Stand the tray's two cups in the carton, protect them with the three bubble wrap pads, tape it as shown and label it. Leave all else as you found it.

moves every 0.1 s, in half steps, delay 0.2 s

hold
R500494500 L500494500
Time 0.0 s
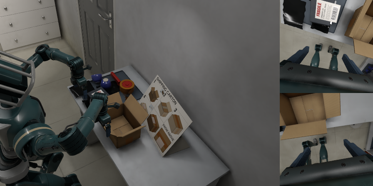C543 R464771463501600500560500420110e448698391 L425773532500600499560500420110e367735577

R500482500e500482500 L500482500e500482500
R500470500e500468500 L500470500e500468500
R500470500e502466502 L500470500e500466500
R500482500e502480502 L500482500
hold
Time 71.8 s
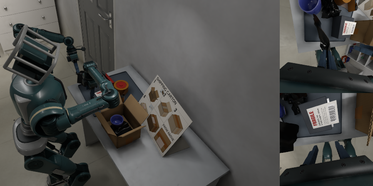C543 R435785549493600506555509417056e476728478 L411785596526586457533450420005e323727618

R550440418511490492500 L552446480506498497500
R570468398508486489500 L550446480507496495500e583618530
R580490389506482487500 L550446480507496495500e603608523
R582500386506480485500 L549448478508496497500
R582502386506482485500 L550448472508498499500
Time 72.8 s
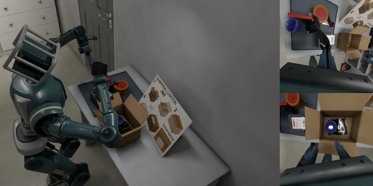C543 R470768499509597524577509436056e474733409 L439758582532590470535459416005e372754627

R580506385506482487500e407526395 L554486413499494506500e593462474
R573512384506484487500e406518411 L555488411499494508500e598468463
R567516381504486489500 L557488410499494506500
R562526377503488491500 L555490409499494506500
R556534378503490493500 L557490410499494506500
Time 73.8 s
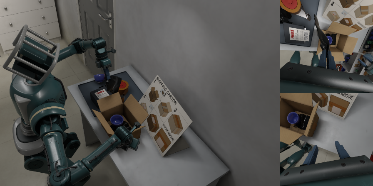C543 R505780435517591538590501457056e433741373 L470750535523594473550465421005e421738599

R524526434 L557488408499494506500
R511512468 L555488409499494506500
L554488415499494506500e532462402
L549490424499496506500
R500500500 L533494451
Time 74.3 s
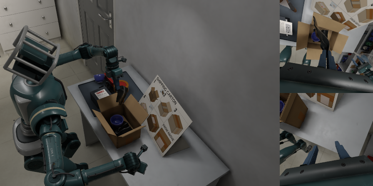C543 R512787416517590540591501460056e431741373 L485747510517595474556469423005e433729573

L515498478498498500500
L506498497
L502498500
hold
hold
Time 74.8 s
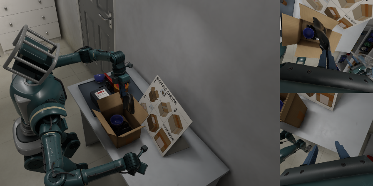C543 R512787416517590539591500460056e431741373 L491746502516595474559470425005e434726564

hold
hold
hold
L493536507505516503500
L486572514507532505500
L485590519507540507500
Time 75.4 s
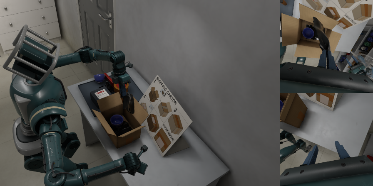C543 R512787416517590539591500460056e431741373 L491746501515595474558470424005e435728565

L485588519507540507500
L486588514507536505500
L488588512509530505500e500538510
Re500506500 L491588509511518504500
L493586507511508504500
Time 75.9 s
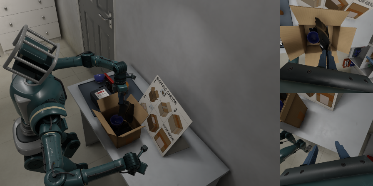C543 R512787416517590539591500460056e431740373 L486770506502597477530478407005e435741569

L491580507513502504500
L490568514517498504500
L485562519519496503500e498514500
R500502500e500500500 L483558523519494505500
L484552527523494507500
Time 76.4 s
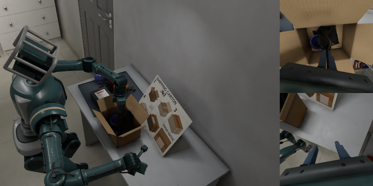C543 R512787416517590539591500460056e431741373 L484791509497599490526491404005e435750569

L484552529528492510500
L482548531532490509500
L480546531532490509526
L487528518519494507500
hold
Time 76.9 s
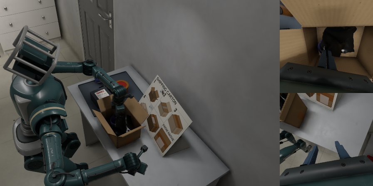C543 R512787416517590539591500460056e431741373 L479805516489599513532516407006e435753565

L500500502502500500500
hold
hold
hold
hold
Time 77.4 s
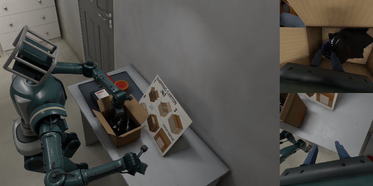C543 R512787416517590539591500460056e431741373 L478808518487597519534523409031e435753564

L503470493e503470495
L505438491e505444493
Re500502500 L505420491498498498500e504432499
L502416498493496495500e498430514
L497406507486492490500e490440542
Re500498500 L491398518480486487540e482450565
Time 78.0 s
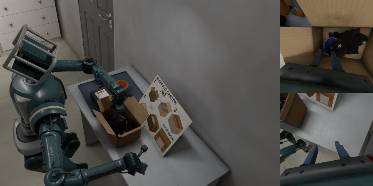C543 R512787416517590539591501460056e431742373 L479795516488598518535521409031e436740564

L484408539480478485540
L479424560482472487540
L470450581489464492540e452466598
L462478597495456497540e444472597
L461498603498454500538e441492590
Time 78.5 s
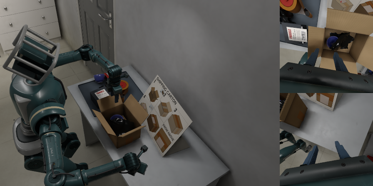C543 R512787416517590539591501460056e431741373 L475771526499600501553501415057e428730586

L461506605500454500500e438506582
L461508605500454502500e435508577
L461506605500452502500
L461506603500454502500
L461510601500454502500
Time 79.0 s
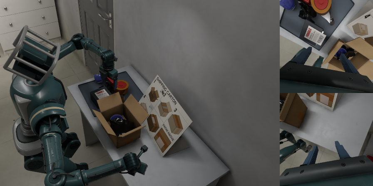C543 R512787416517590539591500460056e431742373 L465771554500600499583499445100e410730609

L460516599498454500500
L460526599498452500500
L462538595496452501500e419520541
L465550588492454501500e418522535
L468560584490454500500
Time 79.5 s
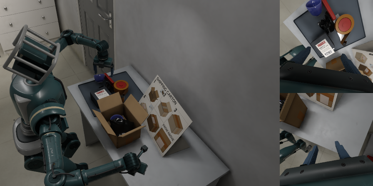C543 R512787416517590539591500460056e431742373 L454775581501600498599499486100e389735623

L470566579490456500500
L471568573490458500500
L473562563490464500500
L482542541494476499500
L491520520498488498500
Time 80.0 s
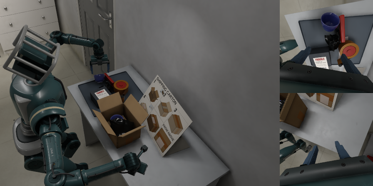C543 R512787416517590539591500460056e431742373 L446792603504599489596500527100e370743628

hold
R500500500
hold
hold
L496548501502484502510
L492594503505472503500
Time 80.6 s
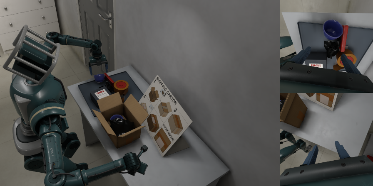C543 R512787416517590539591500460056e431742373 L444796607505599487594499534100e367743628

L492600503505478503500
L498576500502490500500
L504558501500496500500
L507548505
L516528510
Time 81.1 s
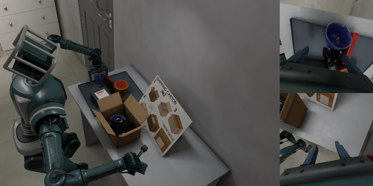C543 R512787416517590539591500460056e431742373 L443816607505599490588500548110e367750628

L522508515
L527498518
L527492518
L513460508
L500424498
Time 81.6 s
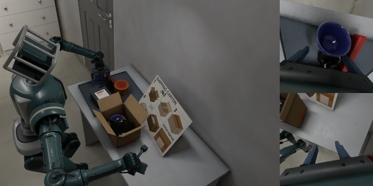C543 R512787416517590539591500460056e431742373 L448821611505599490587501548110e372752627

L489404496
L486406504498504498496e479466505
L475436538485514494500e458476506
L464468572470522488500
L459492589466526487500
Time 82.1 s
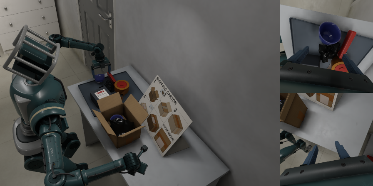C543 R512787416517590539591500460056e431742373 L447800612506599488589500546106e367745628

L462498583470526486500
L474500555478518491500
L488500526490508498500
L497502509498504500500
hold
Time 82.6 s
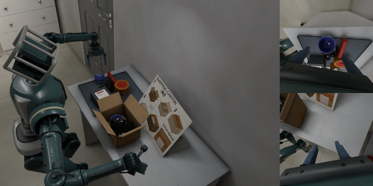C543 R512787416517590539591500460056e431742373 L438798630511592462596500528106e360747629

hold
L500500500
L502504498
L504530489
L505558481
L507570477500502500500
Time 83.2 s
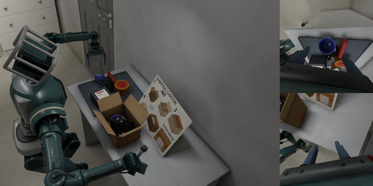C543 R512787416517590539591500460056e431742373 L438799631511592462596500527106e360747629

L507566477
L505554481
L504544483
L506540483
L506536485e506504499
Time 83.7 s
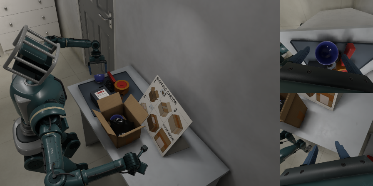C543 R512787416517590539591500460056e431742373 L440816625510592462597500526106e362752628

Re500496500 L503522491
hold
hold
L498502500502500500493
hold
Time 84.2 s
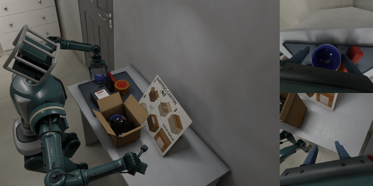C543 R512787416517590539591500460056e431742373 L441822622510592462597500526106e363752628

L500498502500500500493
L500498502500500500493
L500500500500500500493
L500500500500500500493
L500500500500500500493
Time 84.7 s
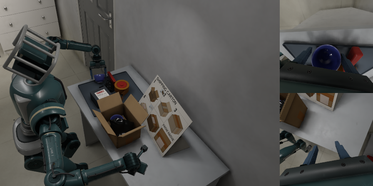C543 R512787416517590539591500460056e431742373 L440822623510592462597500526088e363752628

L500500500500500500493
hold
hold
L500500500500500500493
L500500500500500500504
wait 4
L500466498
L499430496504506499500
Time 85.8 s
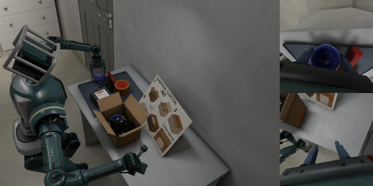C543 R512787416517590539591500460056e431742373 L440822623510592462597500526082e363752628

L501412482517522493500
L501412465531538491500
L501416455541548490500
L505420451545554487500
L508426448545558487500
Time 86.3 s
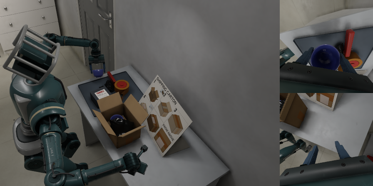C543 R512787416517590539591500460056e431742373 L441801616509598480600491501082e360746629

L512428444544560485500
L520432432540560486500
L529438421536562486500
L537450409528562488500e565476490
Re500500500 L544462400521560489500e575476487
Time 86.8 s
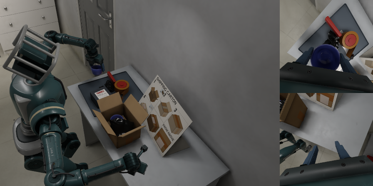C543 R512787416517590539591500460056e431742373 L445782599520597512582490444082e368740628

L549476394513556492500e584482479
L554486389507554493500e589488472
L554494389503552495500e588494466
L554494389501552496500e585494461
Re498492500 L554498391501550496500e581498458
